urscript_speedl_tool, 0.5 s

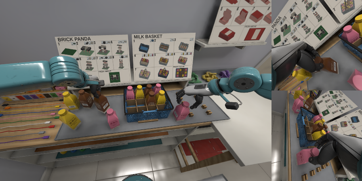R 256 371 287, 0 100 0, -79 0 61, 46, tips 15 16 125, 21 77 125, 4 77 125. L -197 336 327, 0 100 0, 15 0 -99, 23, tips 16 -28 124, 21 -66 125, 4 -65 126. Camera 514, 0 69 72, 100 0 0

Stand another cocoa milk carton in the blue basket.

speedl(in_tool([0.000, 0.000, 0.000, 0.00, 0.00, 0.00]), a=5) # right
rq_move(132) # right
set_thumb([0.000, 0.000, 0.000]) # right
set_index([0.000, 0.000, 0.000]) # right
set_middle([0.000, 0.000, 0.000]) # right
speedl(in_tool([-0.001, -0.002, -0.123, 0.00, 0.00, 0.00]), a=5) # left
rq_move(234) # left
set_thumb([0.000, 0.000, 0.000]) # left
set_index([0.000, 0.000, 0.000]) # left
set_middle([0.000, 0.000, 0.000]) # left
